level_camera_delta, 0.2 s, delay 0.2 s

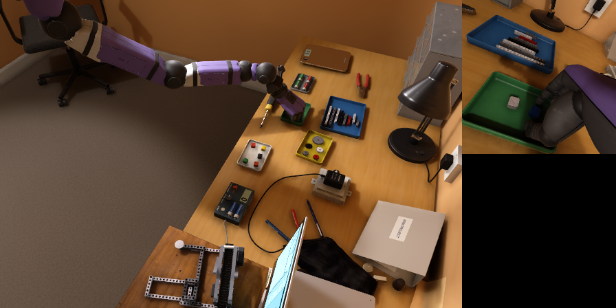R 264 930 1025, 13 97 23, 85 1 -52, 14, tips 15 24 122, 15 71 123, 6 35 84, -8 31 78, -18 32 69. Base. Camera 1584, 1 75 66, 100 -1 0

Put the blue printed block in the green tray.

R495456499500500499501t500500500i500501500m500501502r500500500l500500501
